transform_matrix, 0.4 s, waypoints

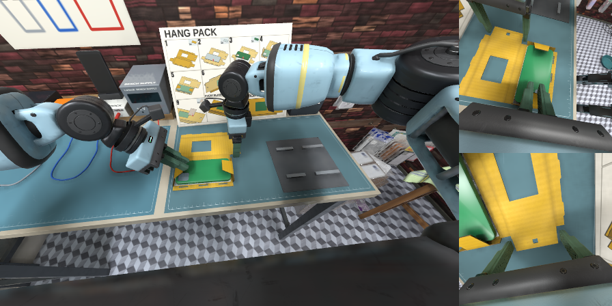R 549 -61 12, 0 0 -100, 100 -2 0, 93. L 448 91 54, -1 -62 -79, -100 2 0, 10. Base. Head -6 52. Camera 205 -8 395, 61 -7 -79, -11 -99 0
right matrix: 0.020 1.000 -0.001 0.549 1.000 -0.020 -0.001 -0.061 -0.001 0.000 -1.000 0.012; gripper: 0.093
left matrix: -0.016 -1.000 -0.012 0.448 -0.787 0.020 -0.617 0.091 0.617 0.000 -0.787 0.054; gripper: 0.010
base: 0.000 0.000 0.000
head: -0.106 0.906

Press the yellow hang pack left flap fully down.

right matrix: 0.020 1.000 0.000 0.549 1.000 -0.020 -0.001 -0.061 -0.001 0.000 -1.000 0.011; gripper: 0.090
left matrix: -0.016 -1.000 -0.013 0.448 -0.787 0.020 -0.617 0.091 0.617 0.000 -0.787 0.054
